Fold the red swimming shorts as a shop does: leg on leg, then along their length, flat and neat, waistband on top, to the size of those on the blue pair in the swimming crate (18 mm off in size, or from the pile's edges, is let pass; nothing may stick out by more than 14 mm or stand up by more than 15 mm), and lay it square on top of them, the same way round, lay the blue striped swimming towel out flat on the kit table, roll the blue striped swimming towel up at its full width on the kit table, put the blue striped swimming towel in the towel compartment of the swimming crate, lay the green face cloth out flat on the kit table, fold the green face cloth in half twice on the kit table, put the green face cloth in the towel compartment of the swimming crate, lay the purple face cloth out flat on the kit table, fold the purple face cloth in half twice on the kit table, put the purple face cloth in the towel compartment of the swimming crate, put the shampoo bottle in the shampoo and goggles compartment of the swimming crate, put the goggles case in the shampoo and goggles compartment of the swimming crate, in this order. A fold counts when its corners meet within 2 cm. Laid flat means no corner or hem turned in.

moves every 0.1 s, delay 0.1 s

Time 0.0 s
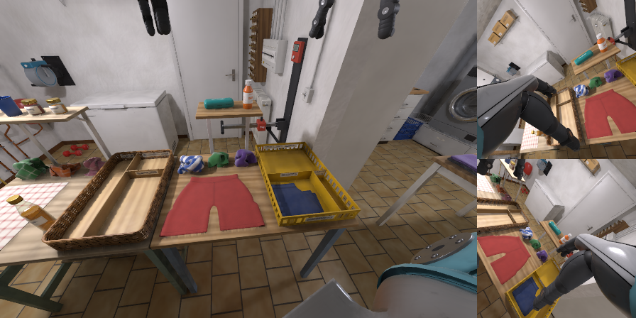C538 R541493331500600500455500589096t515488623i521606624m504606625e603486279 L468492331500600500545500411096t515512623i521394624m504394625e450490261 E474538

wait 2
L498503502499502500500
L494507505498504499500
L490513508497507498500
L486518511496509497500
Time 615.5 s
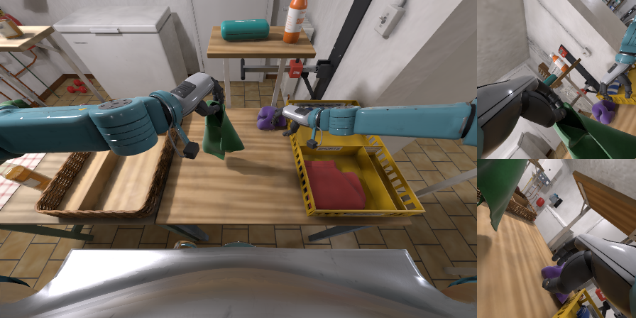C557 R538606358478594526439466572042t515518624i522575625m504575625e612535288 L484562336528580553462560430003t518460622i522442625m504441625e388543288 E500557

hold
hold
hold
hold
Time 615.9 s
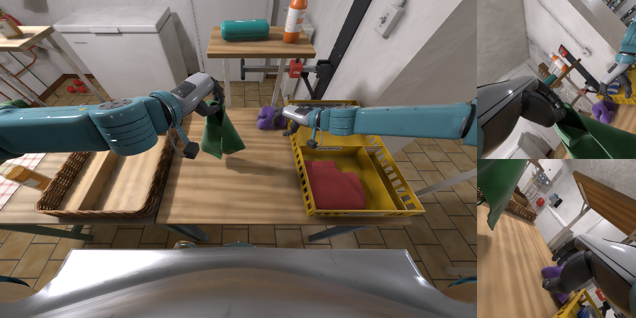C557 R538606358478594526439466572042t515518624i522575625m504575625e612535288 L484562336528580553462560430003t518460622i522442625m504441625e388543288 E500557

hold
hold
hold
hold
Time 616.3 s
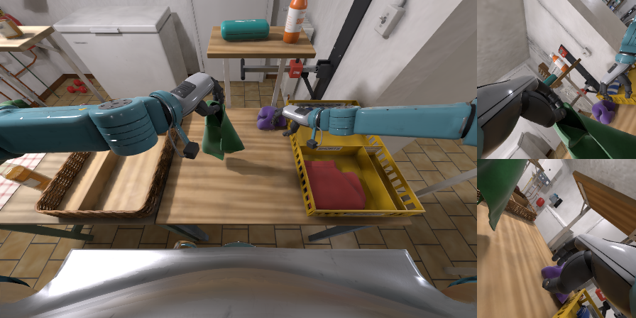C557 R538606358478594526439466572042t515518624i522575625m504575625e612535288 L484562336528580553462560430003t518460622i522442625m504441625e388543288 E500557

hold
hold
hold
hold
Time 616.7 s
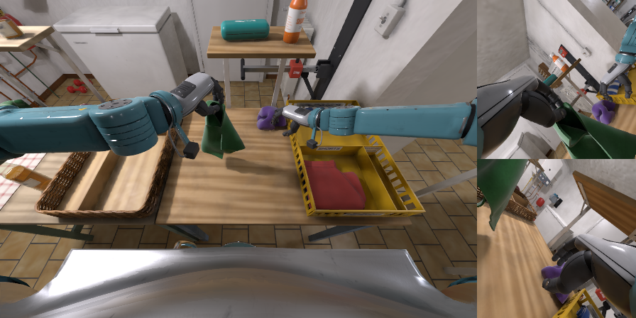C557 R538606358478594526439466572042t515518624i522575625m504575625e612535288 L484562336528580553462560430003t518460622i522442625m504441625e388543288 E500557

hold
hold
hold
hold
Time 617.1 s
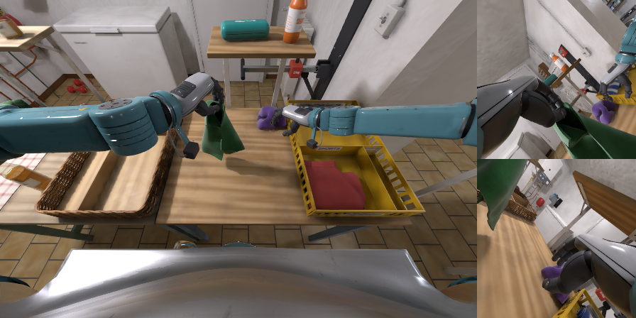C557 R538606358478594526439466572042t515518624i522575625m504575625e612535288 L484562336528580553462560430003t518460622i522442625m504441625e388543288 E500557

hold
hold
hold
hold
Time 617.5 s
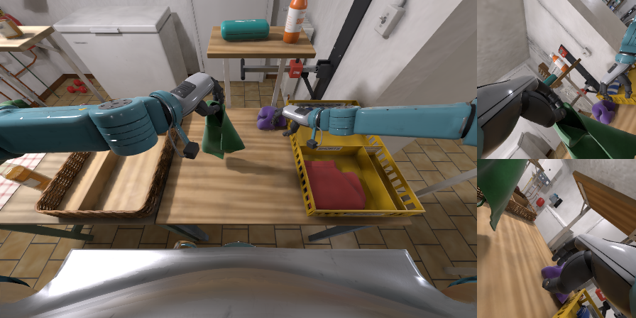C557 R538606358478594526439466572042t515518624i522575625m504575625e612535288 L484562336528580553462560430003t518460622i522442625m504441625e388543288 E500557

hold
hold
hold
hold
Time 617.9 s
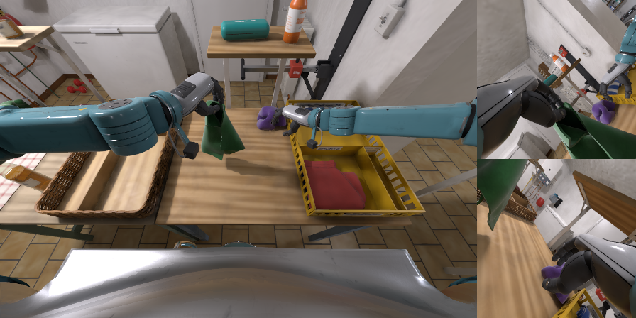C557 R538606358478594526439466572042t515518624i522575625m504575625e612535288 L484562336528580553462560430003t518460622i522442625m504441625e388543288 E500557

hold
hold
hold
hold
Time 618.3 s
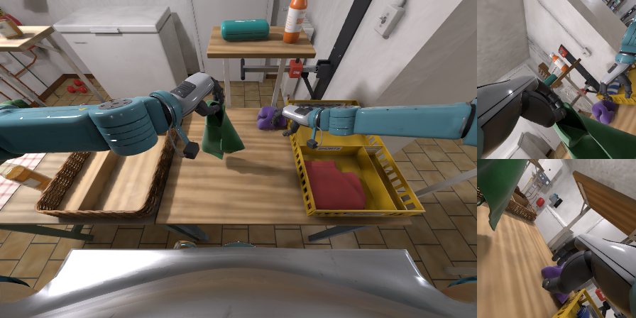C557 R538606358478594526439466572042t515518624i522575625m504575625e612535288 L484562336528580553462560430003t518460622i522442625m504441625e388543288 E500557

hold
R496497496496502507500t500501500 L501495503
R493493492492504513500 L502490505
R492492490491506516500 L502488506
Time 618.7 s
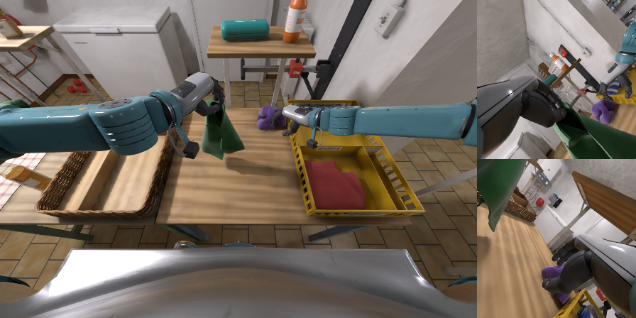C557 R537605358475594524441465573042t515518624i522575625m504575625e613535288 L484561336528580553462560430003t518460622i522442625m504441625e388543288 E500557

R491492490491506516500t500501500 L502489506
R491494491490505516500i500499500m500499500 L503489506
R491494492490505516500i499500500 L503488506
R491495492491506516500i500499500 L502489507
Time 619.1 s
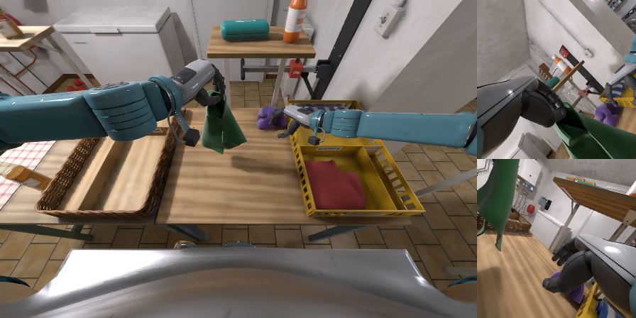C557 R533602353455588514456464582040t515519624i522575625m504575625e616539284 L485557339528580553462560430003t518460622i522442625m504441625e389540290 E500557

R490494491491506516500 L502489506
R491495491491505516500i500499500 L502489506e502490503
R491496492491505516500 L503488506
R491497493491505516500t500501500i500499500m500499500 L503488507
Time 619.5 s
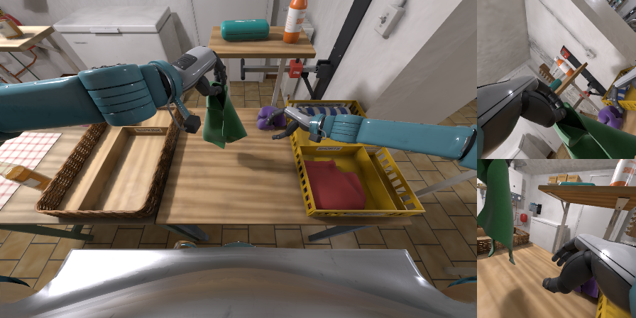C557 R528599349437577507471468590039t515520624i521574625m504574625e617546281 L486552341528580553462560430003t518460622i522442625m504441625e390537291 E500557

R491497493491506516500i500501500 L502488507
R490498493490506516500t501505500i500498500m500498500 L502489506
R490499494490505516500t500501500i500499500m500499500 L502489506
R490499495491505516500t500504500i500497500m500499500 L502489506
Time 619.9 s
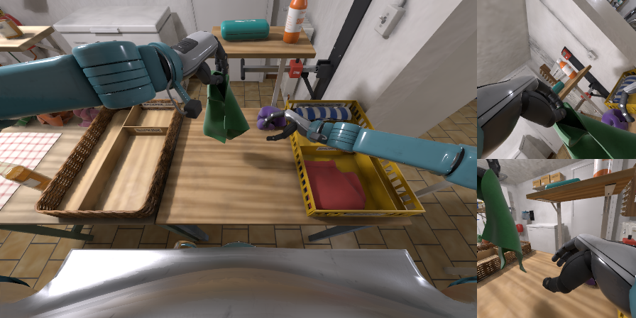C557 R524597346421561503485476596037t515521624i521573625m504573625e618555276 L487547344528580553462560429003t518460622i522442625m504441625e392534293 E500557

R490500495491506516500t500499500i500499500 L502489506
R490501495491506516500 L502488507
R490502496491506516500i500501500 L503488506
R490502496491505516500 L503489506
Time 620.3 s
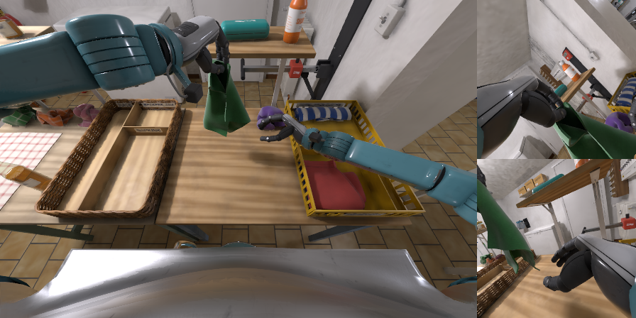C557 R519597344409542503497488599034t515522624i521571625m504572625e615566271 L488542347528580553462560430003t518460622i522442625m504441625e393531294 E500557

R490502496491505515500 L502490506
R490502497492505515500 L501493504
R489502497492505515500
R489503497491505515500
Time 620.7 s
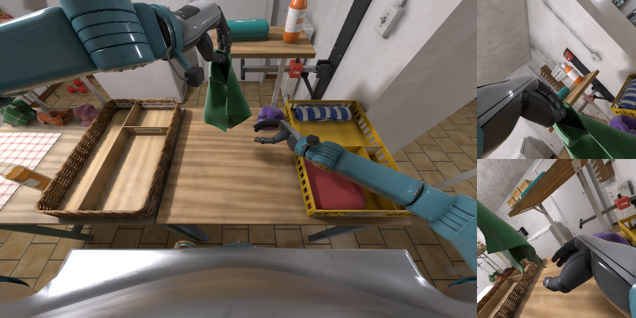C557 R514597342402521506506502600036t515522624i521572625m504572625e611577266 L489538349528580553462560429003t518460622i522442625m504441625e395529295 E500557

R489503497491505514500
R489503497492506514500
R489503497492506515500
R489503497491505515500
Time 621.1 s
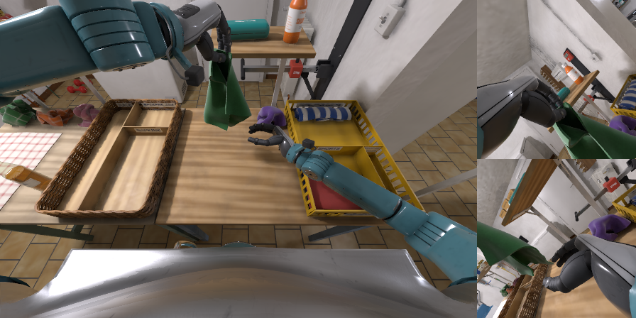C557 R510597341401501512512516598036t515522624i521572625m504572625e603588259 L489538349528580553462560430003t518460622i522442625m504441625e395529295 E500557

R489502497491505515500
R489503497492505515500
R489504497492505514500
R488504498491505514500
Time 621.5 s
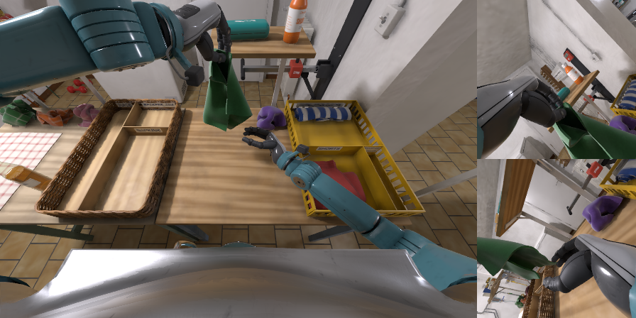C557 R505597340404481520513532594036t515522624i521572625m504572625e593596252 L489538349528580553462560430003t518460622i522442625m504441625e395529295 E500557

R488503498491506515500
R488503498491506515500
R489504498492505513500
R493503499495503508500
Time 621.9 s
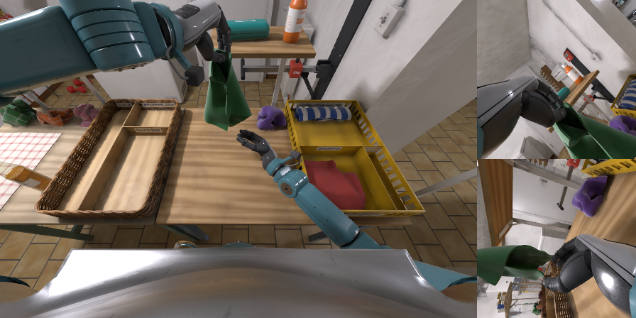C557 R501598340412465531512546588036t515522624i521572625m504572625e580603244 L489538349528580553462560430003t518460622i522442625m504441625e395529295 E500557

hold
hold
hold
hold
